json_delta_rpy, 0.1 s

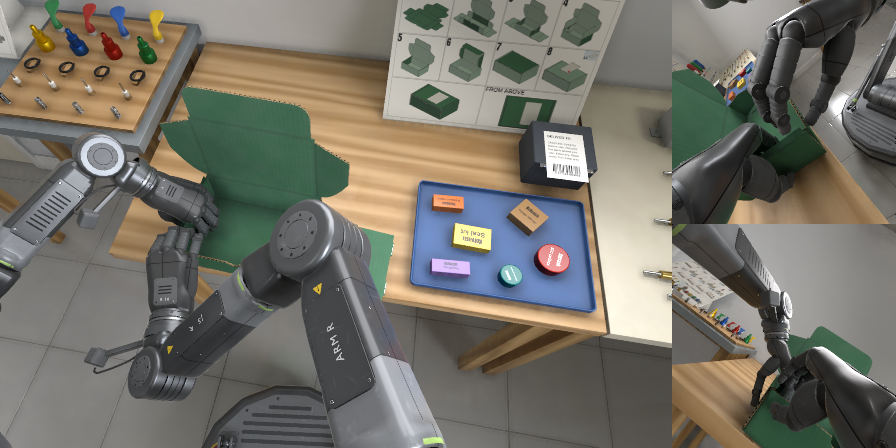R 412 145 877, 76 9 -65, 64 8 76, 28, tips 15 25 124, 21 68 126, 4 68 125, -12 69 121, -28 71 110. L 479 145 818, 0 -2 -100, 19 98 -2, 7, tips 15 -34 124, 20 -55 124, 4 -57 125, -12 -57 121, -27 -56 110. Base. Camera 134 -151 1528, 46 3 -89, 4 -100 -1

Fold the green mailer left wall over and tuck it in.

{"right": {"position": {"x": -0.2, "y": -0.7, "z": -2.3}, "grip": 0.28}, "left": {"grip": 0.00}}
